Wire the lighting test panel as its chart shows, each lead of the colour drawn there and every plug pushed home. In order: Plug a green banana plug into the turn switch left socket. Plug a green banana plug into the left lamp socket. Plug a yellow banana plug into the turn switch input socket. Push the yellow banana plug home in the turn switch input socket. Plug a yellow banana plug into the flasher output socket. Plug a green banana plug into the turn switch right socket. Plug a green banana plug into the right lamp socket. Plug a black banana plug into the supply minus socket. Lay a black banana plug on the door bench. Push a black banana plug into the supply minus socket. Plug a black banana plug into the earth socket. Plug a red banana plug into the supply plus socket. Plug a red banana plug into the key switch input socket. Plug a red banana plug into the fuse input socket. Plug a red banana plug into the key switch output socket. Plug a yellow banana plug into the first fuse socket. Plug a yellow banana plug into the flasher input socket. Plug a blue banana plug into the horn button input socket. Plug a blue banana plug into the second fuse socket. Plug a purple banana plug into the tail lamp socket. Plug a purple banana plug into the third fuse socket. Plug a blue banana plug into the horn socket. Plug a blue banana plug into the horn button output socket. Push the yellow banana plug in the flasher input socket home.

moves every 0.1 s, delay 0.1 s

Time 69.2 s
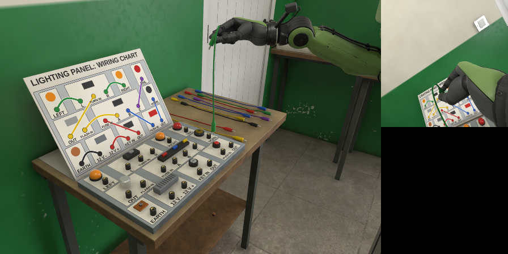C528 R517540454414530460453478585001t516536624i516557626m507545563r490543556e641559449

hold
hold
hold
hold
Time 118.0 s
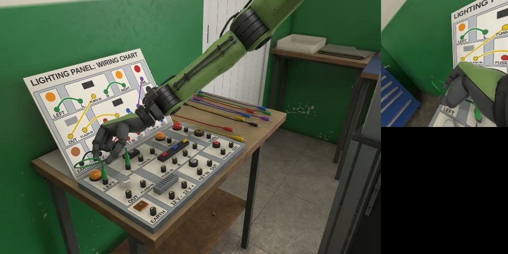C528 R444604403473563427407503536010t515529624i515565625m506544574r490540566e540534443

R498492497512499500500t500501500
R497489497515499500500t500505499i500496499m500500498r500500499
R496487497517500500500t500502500i500499500m500500499r499500500
R495487497518501500500t500498500i500501500m500500501
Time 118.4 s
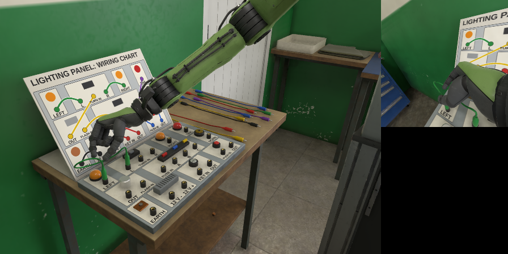C528 R443601402474575440406496535006t515532624i515563625m506544573r490540565e539531447

R495487497517502500500t500496501m500500501r500500501
R495487498516504499500
R494488498516506498500
R494488499515507497500
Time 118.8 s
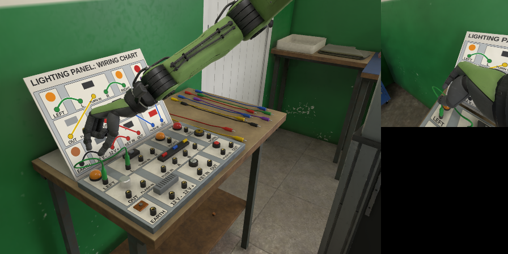C528 R441596402473588462408488537010t515529625i516565625m506544574r490540566e537528448

R494489500513509496500
R494490501512511495500
R494492502512512494500
R495493503511512492500
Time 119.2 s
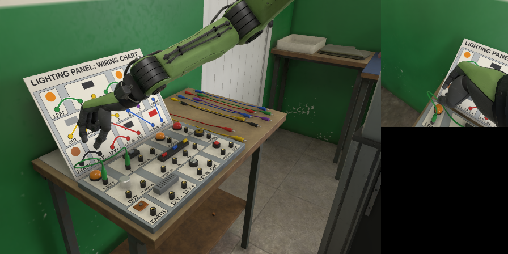C528 R438593403475595483413485547011t515528625i516565625m506544574r490540566e534530443

R496493505509513491500t500499500i500501501
R497495505508513490500
R498495506507513490500
R500496507506513489500i499500500
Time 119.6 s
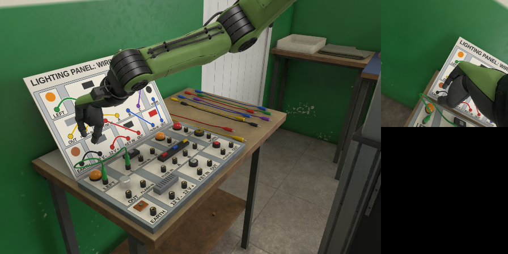C528 R436591406486599500422489561012t515528625i516566626m506544574r490540566e529533433

R501497508506513488500
R502498507505512487500
R504498506504512487500
R507498506504512487500
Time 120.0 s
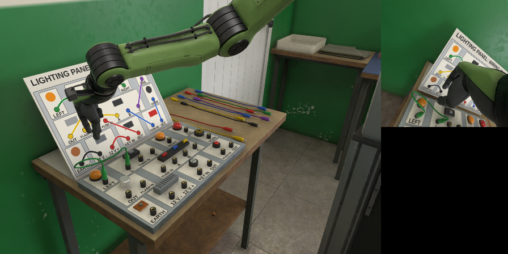C528 R438591410505600509433497575012t515528625i515566626m506544574r490540566e522532423

R509498506503512486500
R511499505503511485500
R513499504502510485500
R515499504502510485500
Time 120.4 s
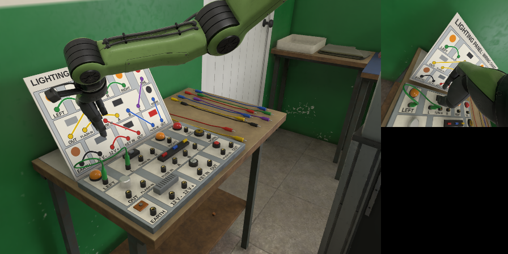C528 R443591412528596510447507585012t515528625i515566626m506544574r490540566e516529414

R517498504501510485500
R519498502501510485500
R521499501501509485500
R523500500500509484500
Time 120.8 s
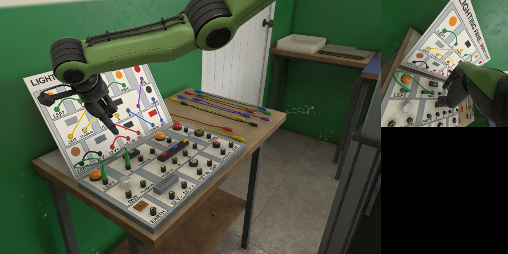C528 R451590414549587505463515592012t515528625i515566626m506544574r490540566e510525407

R525500500500509484500
R527501500500508484500
R530503499501508484500
R533504498501507483500
